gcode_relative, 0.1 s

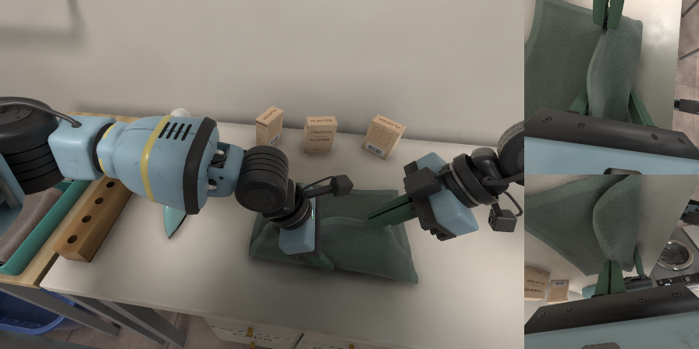R 451 -144 913, 0 57 -82, -100 0 0, 2. L 425 -73 841, 0 -56 -83, -100 0 0, 57. Base. Head 9 49. Camera 202 12 1279, 65 10 -75, 15 -99 0

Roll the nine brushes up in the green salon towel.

T1 G91 G1 X3.9 Y0.0 Z-6.1 A0.0 B0.0 C0.0 S0.4
T2 G91 G1 X0.0 Y0.0 Z0.0 A0.0 B0.0 C0.0 S57.1
